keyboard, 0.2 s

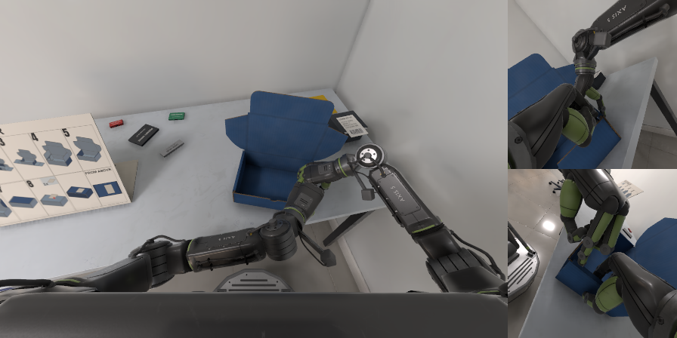R 178 580 314, -12 99 1, -99 -12 8, 9, tips 16 25 122, 19 48 122, 6 49 120, -11 43 113, -28 75 109. L 172 529 256, 29 87 40, -50 50 -71, 0, tips 21 -44 80, 17 -51 125, 6 -44 75, -10 -40 67, -22 -39 60. Base. Head 0 55. Camera 1418, 0 82 57, 100 0 0

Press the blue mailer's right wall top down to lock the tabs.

R> x9
